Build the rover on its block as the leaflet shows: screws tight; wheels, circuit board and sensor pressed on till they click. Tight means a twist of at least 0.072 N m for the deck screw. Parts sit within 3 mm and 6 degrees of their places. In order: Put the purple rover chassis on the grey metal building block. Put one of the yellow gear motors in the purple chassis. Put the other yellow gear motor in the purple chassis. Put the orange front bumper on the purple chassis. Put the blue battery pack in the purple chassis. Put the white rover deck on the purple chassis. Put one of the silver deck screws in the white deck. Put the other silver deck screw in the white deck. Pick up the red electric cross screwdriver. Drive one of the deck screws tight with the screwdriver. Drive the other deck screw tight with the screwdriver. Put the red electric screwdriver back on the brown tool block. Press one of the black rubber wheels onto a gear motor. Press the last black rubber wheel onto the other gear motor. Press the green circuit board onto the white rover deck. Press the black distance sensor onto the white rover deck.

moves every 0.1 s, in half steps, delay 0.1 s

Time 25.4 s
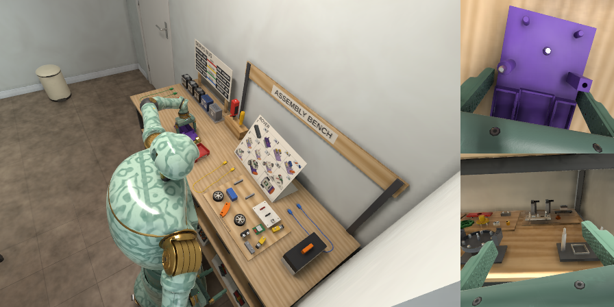C548 R516826336582507557557481420110e472761267 L450793548514597480417500444106e410706503

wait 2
L500480500
L503460497
L510444481499500498500e465490488
L522438463501498497500
R500500500 L539456440506498498500
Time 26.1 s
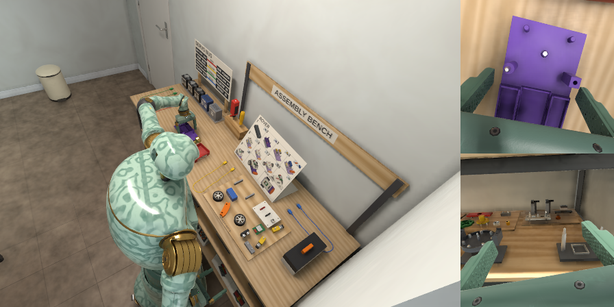C548 R516826336582507557557481420110e472761267 L452784545515597480417501444106e403704500

L554482419507496497500
L561496409510494498500
L562498407512494497460e474506484
L562498407514494497460e486508491
L562498407516494496460e499502498
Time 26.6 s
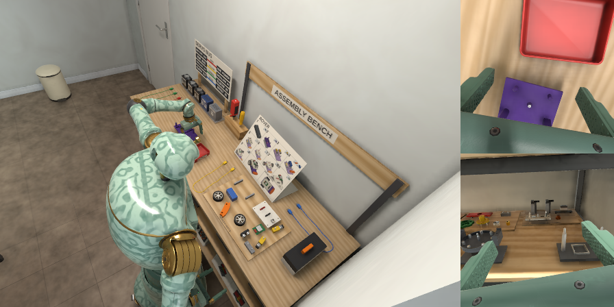C548 R516827336582507557557481420110e472761267 L467780523518598491420509441080e395705495

L562498407514494497460e512500508
L562498407514494497465e524502518
L563496409512494497500e541500523
L560496407509494496500e555498530
L560496407507494495500
